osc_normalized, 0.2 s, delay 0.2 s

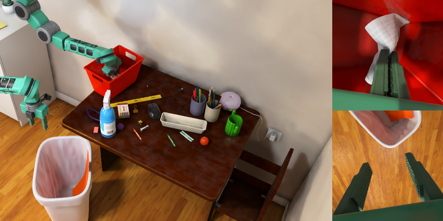R 410 -228 915, 0 0 -100, 99 17 0, 59. L 428 366 833, -11 46 -88, 17 88 44, 3. Base. Camera 1394 -973 2184, -30 64 -70, 87 48 7

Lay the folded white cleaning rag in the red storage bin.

[0.000, 0.000, 0.000, 0.000, 0.000, 0.000, -0.14, 0.000, -0.003, 0.004, 0.000, 0.000, 0.000, 1.00, 0.000, 0.000, 0.000]
